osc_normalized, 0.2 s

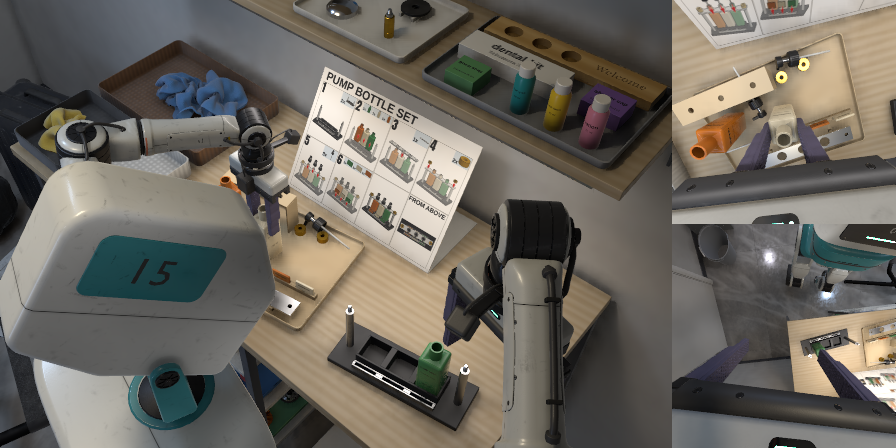R 396 -195 470, 0 0 -100, 0 100 0, 128. L 426 479 102, 0 0 -100, 21 -98 0, 45. Base. Camera 16 -464 1226, 35 57 -74, 84 -54 -1

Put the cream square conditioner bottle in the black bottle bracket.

[0.000, 0.000, 0.000, 0.000, 0.000, 0.000, -1.00, 0.000, 0.000, 0.000, 0.000, 0.000, 0.000, 0.43, 0.000, 0.000, 0.000]
